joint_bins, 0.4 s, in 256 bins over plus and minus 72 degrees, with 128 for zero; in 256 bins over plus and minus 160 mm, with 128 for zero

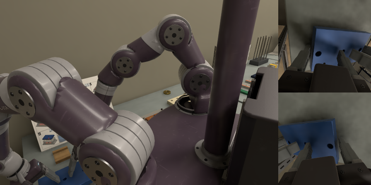R joints -31 30 78 48 73 15 -17, 407 80 42, 15 38 -91, -34 -85 -41, 72. L joints 12 54 39 60 29 44 -58, 455 198 42, -15 -38 -91, -34 -85 41, 72. Torso joints 860. Base. Camera -114 357 644, 54 -72 -44, -81 -58 -5

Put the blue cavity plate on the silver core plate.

128 129 128 127 128 128 128 194 128 128 128 128 128 127 128 194 128 128 128 128
